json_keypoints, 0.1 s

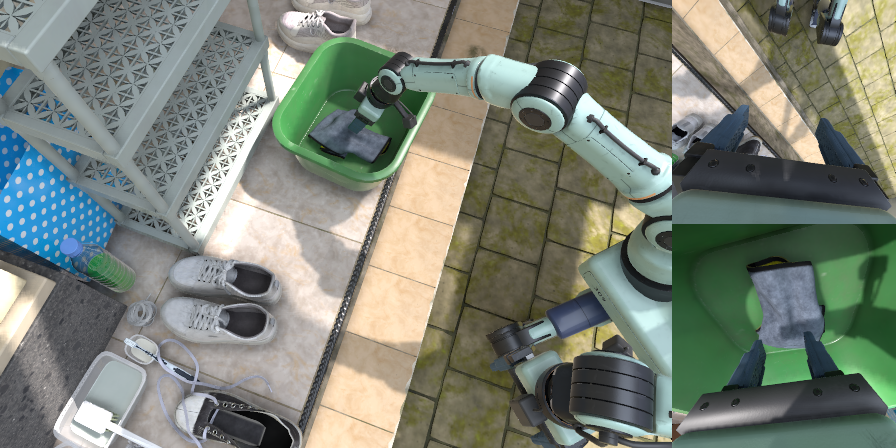R 264 -723 103, 18 -29 -94, 80 60 -4, 55. L 360 -50 366, 0 0 -100, 0 100 0, 94. Camera 604 -146 1054, -16 -34 -93, -91 42 0
{"right": {"points": [242.1, -687.5, 215.3, 234.1, -745.3, 104.0, 293.4, -700.3, 101.3]}, "left": {"points": [360.0, -50.1, 485.9, 360.0, 6.9, 365.9, 360.1, -107.1, 365.9]}}

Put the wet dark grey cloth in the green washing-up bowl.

{"right": {"points": [239.6, -682.7, 232.2, 223.9, -746.3, 121.3, 298.4, -689.8, 117.9]}}
